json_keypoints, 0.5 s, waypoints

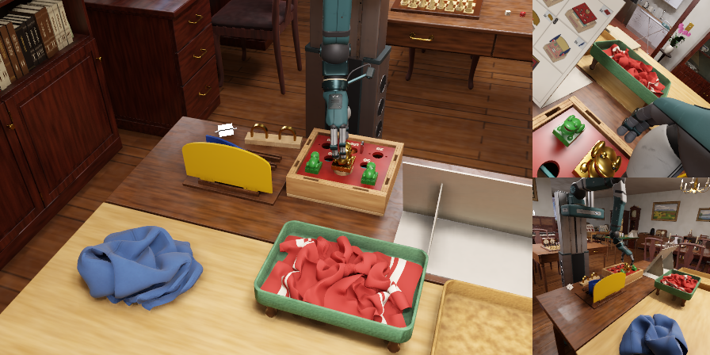R 452 205 142, -6 13 -99, 97 24 -3, 69, tips 15 5 124, 21 88 125, 5 89 126. Base. Camera 1563 618 972, -68 -39 -62, -47 88 -5
{"arm": {"points": [459.1, 189.9, 260.5, 408.4, 194.8, 143.1, 494.7, 215.9, 140.4], "thumb": [14.6, 4.7, 124.3], "index": [21.3, 88.4, 125.3], "middle": [4.5, 88.8, 125.5]}, "base": [0.0, 0.0, 0.000]}

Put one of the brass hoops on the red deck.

{"arm": {"points": [459.6, 189.2, 278.1, 408.7, 194.0, 160.8, 495.0, 215.1, 157.8], "thumb": [14.7, 4.7, 124.4], "index": [21.4, 88.8, 125.3], "middle": [4.6, 89.5, 125.6]}, "base": [-0.1, 0.0, 0.000]}
